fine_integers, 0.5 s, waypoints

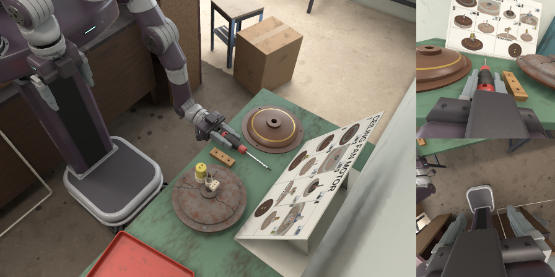R 327 -125 319, 0 0 -100, 0 -100 0, 94. L 605 190 18, 100 -6 -5, -6 -100 0, 33. Base. Camera 933 -345 865, -38 47 -80, 78 63 0
32716,-12465,31865,31411,4,-29,9400,60526,19010,1812,22419,-632,21399,3350,0,0,0

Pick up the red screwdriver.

32721,-12455,31864,31413,3,-15,9400,60072,19014,4381,22440,-641,21379,2340,0,0,0
